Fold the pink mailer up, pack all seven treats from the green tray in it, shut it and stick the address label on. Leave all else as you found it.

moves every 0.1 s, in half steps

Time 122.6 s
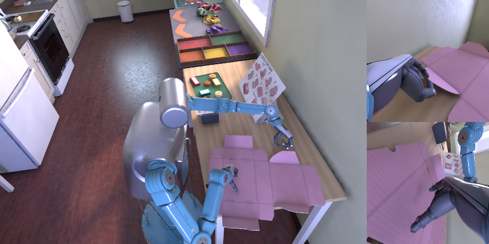C544 R539783424553585492516500599072t515488623i515606624m506544574e486769344 L611780466478580445409502541004t517467607i518440608m506456574e532743525

R441514524496496477500 L500532498462454514500t501492495i502510495m500500497
L498528498466460512500t500499500i500499500m500501500
R502502500 L500518500481476506500i499497501m500500501
Li499494503m500500502
L498500498
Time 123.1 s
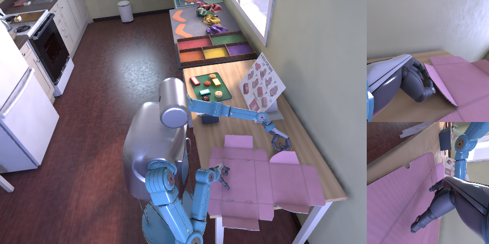C544 R532785427561579491514500599072t515488623i515606624m506544574e480773345 L611784465490564424401500513001t518465606i518441607m506457574e524753529

hold
hold
hold
hold
L500502498i499500500
hold
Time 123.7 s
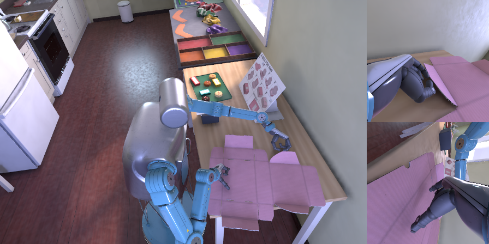C544 R532785427561579491514500599072t515488623i515606624m506544574e480773345 L611784465490564424401500514002t517466606i518440608m506457575e524753529

hold
L500500498
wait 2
R500520498 L501526488492502501500
R500538496500502500500 L503548474486502502500
R500534496 L500542466490502503500
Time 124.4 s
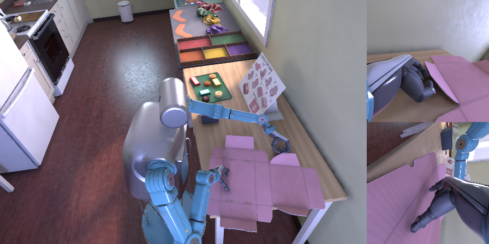C544 R532789427561579491515500599072t515488623i515606624m506544574e478773344 L611789462488560421401500515002t518466606i518440608m506457575e524755524

R502520498 L497518468
R502520496 L495508469
R504524496t503501501 L495508469
L497504472
Rt506502501i504500500 L497502472
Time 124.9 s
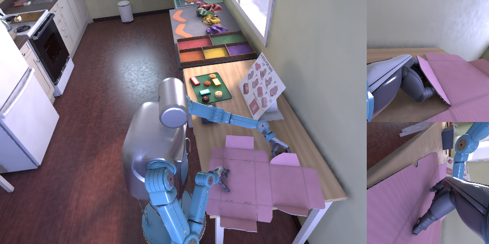C544 R532790427562578492515499599074t510486622i512606623m506544574e476773344 L610792454488559420401500515002t518466606i518440608m506457575e524757520

Rt508503502i505500501 L497504472
Rt509504502i506500501 L499502472
Rt509505502 L501498470e507496493
Rt510505503i507500501 L501494468e509492489
R502522496i508500501 L504488466498506500500e512492481
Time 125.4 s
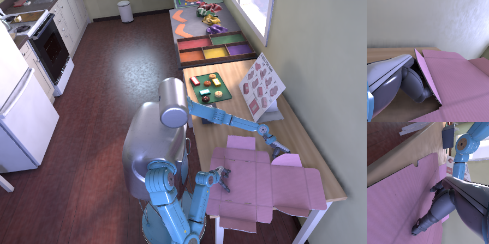C544 R533790427562578490516499599075t512485622i512605623m506544574e476773344 L609792447488559420401500515001t516465606i518440608m506457575e525757517

Rt510507503 L502482466496512500500t502502501
Rt510508503i509501501 L503486476
Rt511509504i510501501 Lt503503502
Rt511510504
Rt511511504i510501501 Lt504503502
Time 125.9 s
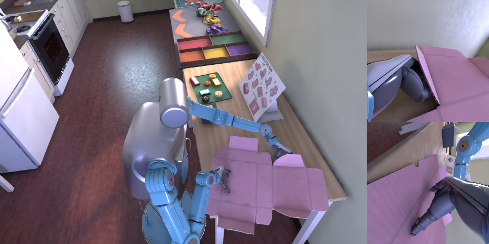C544 R533790427562578490517499599076t513484621i513605624m506544574e476774344 L610789443484558420402501520001t516465605i518440608m506457575e528755514

Rt511511504i511501501
Rt511512504 L499496492500502502500
Rt511513504i511500501 L504484478500512502500t504503503
Rt511513504i511500501 L508468463498522502500
Rt511514504 L511462453498528500500t504503502
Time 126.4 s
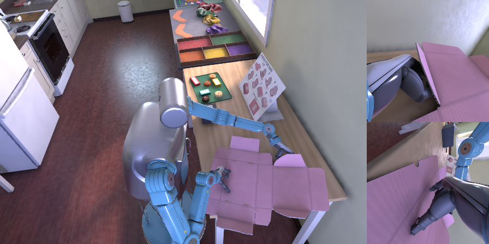C544 R533790426562578490517499599076t514484622i515607623m506544574e476773344 L610786440477557421404500528003t517466607i518440608m506457575e531752509

Ri511498501 L507462452498530500500
Rt512517505 L493454469500532500500
L479448490502534498500t505501501
Rt511520505i511497502 L470450501504536498500t505500501e524430466
Rt511521505i511496502 L463456504504536498500e520434468
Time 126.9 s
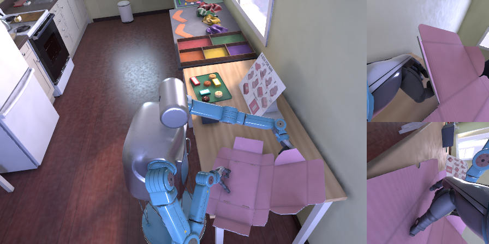C544 R533790426562578490517499599078t515483621i515608623m506544574e476773344 L606775436455558432416500555004t518467607i518440608m506457575e540734495

Rt511521505 L459464506506536497500e511464489
Rt511522505i510495502 L457474507507536495500e509474493
Rt511523506i510494503 L455478507507538495500t503500501e501494508
Rt511523506 L453478505507536493500e499514528
Rt511524506i509493503 L451490507507532493500t501501501e492534541
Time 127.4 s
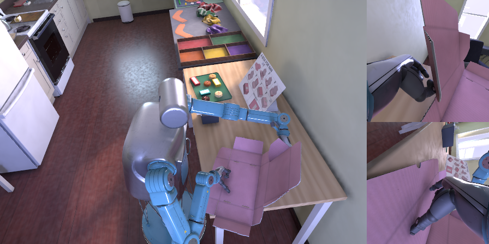C544 R533790426562578490517499599076t515485622i516608623m506544574e477773344 L594768439440564452438501579002t520465607i518440608m506457575e542730496

L451498507507528493500e487536543
Rt511524505i509493502 L449504507507524491500t500502501e489538543
Ri509492503 L447506504505524490500e486534539
L436508499502524496500t499502501e482536536
Ri508491503 L424512494500524500500
